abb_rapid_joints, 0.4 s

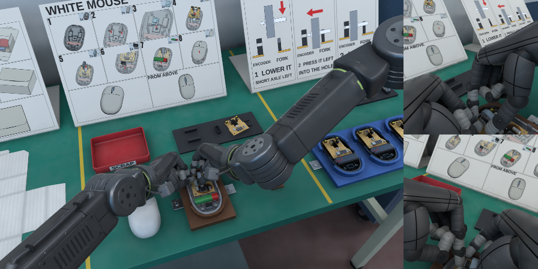R joints 97 15 -112 116 -144 69 -42, 478 81 41, 14 45 -88, 98 -19 6, 7, tips 12 26 104, 13 53 105, 5 37 62, -8 34 55, -17 32 50. L joints 81 59 -99 111 103 -22 16, 483 92 34, -19 -56 -81, -85 50 -15, 0, tips 18 -37 68, 14 -40 104, 6 -36 63, -8 -34 55, -19 -33 50. Torso joints 603. Camera 123 236 596, 60 -30 -74, -47 -88 -3
T_ROB_R: MoveAbsJ [97.1,15.1,-111.5,115.5,-143.8,69.4,-41.6], vmax, fine, tool0;
T_ROB_R: g_MoveTo 6.6;
T_ROB_R: Set_thumb [12.3,25.7,104.2];
T_ROB_R: Set_index [12.8,53.1,105.0];
T_ROB_R: Set_middle [5.4,36.7,62.0];
T_ROB_R: Set_ring [-8.3,34.1,55.3];
T_ROB_R: Set_little [-17.5,32.4,50.3];
T_ROB_L: MoveAbsJ [81.3,58.8,-99.3,111.2,102.7,-22.0,16.1], vmax, fine, tool0;
T_ROB_L: g_MoveTo 0.0;
T_ROB_L: Set_thumb [17.7,-37.0,67.6];
T_ROB_L: Set_index [14.5,-39.9,104.5];
T_ROB_L: Set_middle [5.7,-36.4,62.8];
T_ROB_L: Set_ring [-8.3,-33.7,55.4];
T_ROB_L: Set_little [-18.8,-32.5,49.9];
Set_torso [602.6];

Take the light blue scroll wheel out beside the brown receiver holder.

T_ROB_R: MoveAbsJ [96.8,15.1,-111.7,115.1,-144.0,69.1,-41.7], vmax, fine, tool0;
T_ROB_R: g_MoveTo 6.2;
T_ROB_R: Set_thumb [12.3,25.8,104.2];
T_ROB_R: Set_index [12.9,52.9,104.8];
T_ROB_R: Set_middle [5.4,36.8,62.1];
T_ROB_R: Set_ring [-8.3,34.3,55.0];
T_ROB_R: Set_little [-17.3,32.4,50.5];
T_ROB_L: MoveAbsJ [80.8,58.3,-99.4,110.4,102.8,-21.9,15.7], vmax, fine, tool0;
T_ROB_L: g_MoveTo 0.3;
T_ROB_L: Set_thumb [18.3,-37.7,67.8];
T_ROB_L: Set_index [11.5,-53.9,106.5];
T_ROB_L: Set_ring [-8.3,-33.8,55.6];
T_ROB_L: Set_little [-18.8,-32.3,50.3];
